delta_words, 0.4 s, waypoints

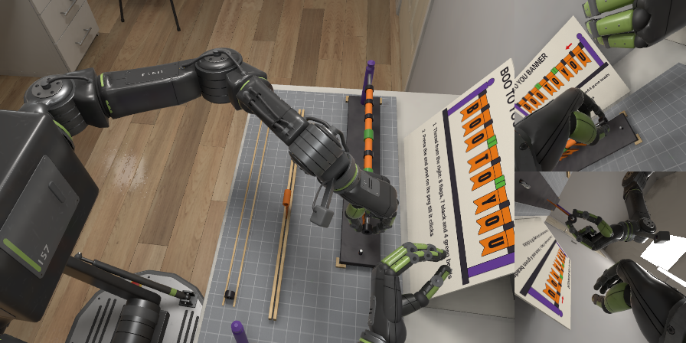R 220 606 256, 91 -12 40, -42 -27 87, 6, tips 15 36 125, 21 58 125, 4 58 125, -13 58 122, -28 60 109. L 152 710 378, 0 100 0, -99 0 16, 6, tips 16 -32 124, 16 -60 126, 7 -45 62, -10 -43 55, -22 -42 50. Base. Camera 844, -6 81 59, 100 7 0

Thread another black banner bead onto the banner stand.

R right 0 tipaway 0 open 1i500499500m500500500r500500500l500500500 L right 1 away 6 close 6t501489497i501511497m500500500r500500500l500500500 B500500500
